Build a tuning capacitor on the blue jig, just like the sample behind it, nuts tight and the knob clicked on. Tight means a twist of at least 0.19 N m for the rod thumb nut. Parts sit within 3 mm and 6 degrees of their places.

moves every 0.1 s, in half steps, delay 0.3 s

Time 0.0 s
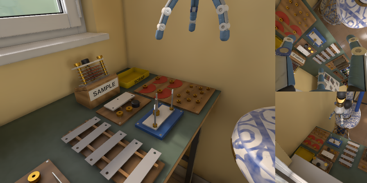C529 R532517355500600500469500405142t500418647i571541647m429541647e602437314

hold
B502502495
B508509482
B515517465
B521523451
B526527440
B528529435
B527529438
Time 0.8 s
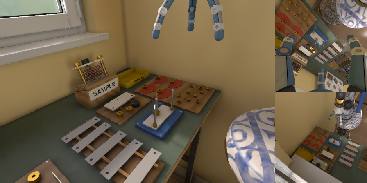C529 R530517358500600500460500408142t500418647i571541647m429541647e595437311

B525527443
B520521453
B513514469
B506506487
hold
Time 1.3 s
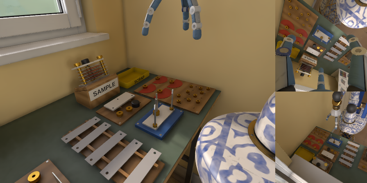C529 R524517366500600500441500420142t500418647i571541647m429541647e578437306

hold
hold
hold
hold
hold
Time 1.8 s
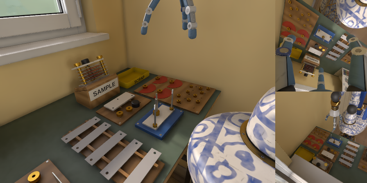C529 R524517367500600500439500421142t500418647i571541647m429541647e576437306

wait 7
R497506490500508500500t500505500i495497500m505497500
R490516478500518500500t500511500i491495500m509495500
R480530456500534500500t500511500i490494500m510494500
R472546438500550500500t500509499i491495499m509495499
R463558422500564500500t500507500i491495500m509495500
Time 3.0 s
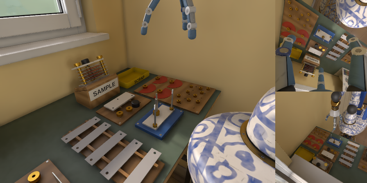C529 R523518365500600500434500425135t500424647i565538647m435538647e576437306

R457568412498574501500t500505500i490495500m510495500
R456570407499576503500t500506500i490494500m510494500
R458572402499578503500t500507500i490494500m510494500
R456572403498578501500t500508500i490494500m510494500
R454576407498578501500t500508500i490494499m510494499
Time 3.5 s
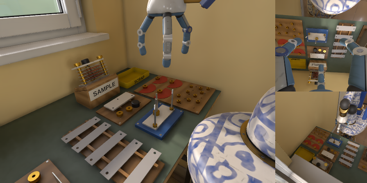C529 R514533346500600500405500469107t500435647i552530647m448530647e575437304

R458586414499572503500t500508500i490494495m510494495
R464596421499564503500t500508500i490494490m510494490
R474604439497550502500t500508500i490494488m510494488
R481604455498536504500t500511496i496498494m504498494
R489594472499522503500t500512491i497499495m503498495
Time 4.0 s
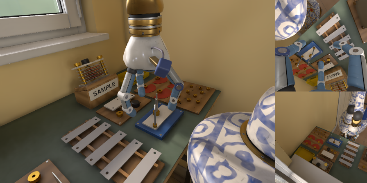C529 R501558319501600501410500544070t500449647i534519642m466520642e558438309

R494574485499510503500t500512489
R497552495t500509493i497498498m503498498
R500530500t500509499i491494495m509495495
R500512500t500499500i500500499m500501500
Rt500499497i502501501m498501501
